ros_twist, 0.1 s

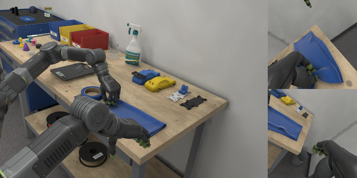R 635 -86 105, 11 9 -99, 78 61 14, 80, tips 15 -1 124, 21 94 126, 4 94 125, -13 95 121, -28 96 107. L 536 281 20, 2 -1 -100, -75 66 -2, 4, tips 13 -33 125, 18 -53 126, 4 -53 125, -13 -48 122, -27 -49 109. Camera 632 -619 595, 1 88 -47, 100 3 8

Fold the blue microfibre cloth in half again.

right_twist: {linear: {x: 0.002, y: 0.006, z: -0.001}, angular: {x: 0.00, y: 0.00, z: 0.00}}
right_gripper: {position: 0.079}
right_thumb: {thumb_x: 0.000, thumb_y: 0.000, thumb_z: 0.000}
right_index: {index_x: 0.000, index_y: 0.000, index_z: 0.000}
right_middle: {middle_x: 0.000, middle_y: 0.000, middle_z: 0.000}
right_ring: {ring_x: 0.000, ring_y: 0.000, ring_z: 0.000}
right_little: {little_x: 0.000, little_y: 0.000, little_z: 0.000}
left_twist: {linear: {x: 0.014, y: -0.005, z: 0.031}, angular: {x: 0.00, y: 0.00, z: 0.00}}
left_gripper: {position: 0.000}
left_thumb: {thumb_x: 0.000, thumb_y: 0.000, thumb_z: 0.000}
left_index: {index_x: 0.000, index_y: 0.000, index_z: 0.000}
left_middle: {middle_x: 0.000, middle_y: 0.000, middle_z: 0.000}
left_ring: {ring_x: 0.000, ring_y: 0.000, ring_z: 0.000}
left_little: {little_x: 0.000, little_y: 0.000, little_z: 0.000}
